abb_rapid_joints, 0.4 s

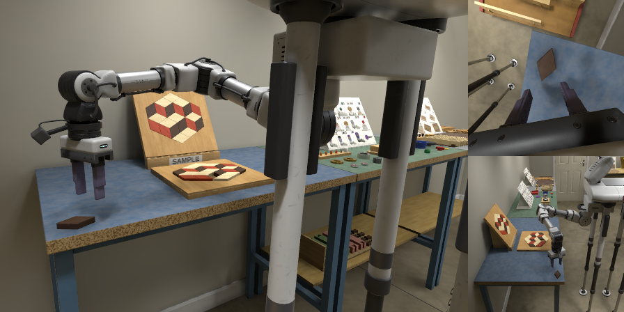R joints -4 106 -91 110 -75 84 -6, 478 400 71, 0 -1 -100, 88 47 -1, 52. Torso joints 627. Base. Camera -232 492 300, 81 -54 -21, -55 -84 2
MoveAbsJ [-3.6,106.4,-91.5,109.8,-74.7,83.6,-5.7], vmax, fine, tool0;
g_MoveTo 52.2;
Set_torso [627.4];
Set_base [0.0,0.0,0.0];

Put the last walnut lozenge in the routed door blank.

MoveAbsJ [-9.1,104.0,-94.9,105.5,-77.5,81.5,-4.5], vmax, fine, tool0;
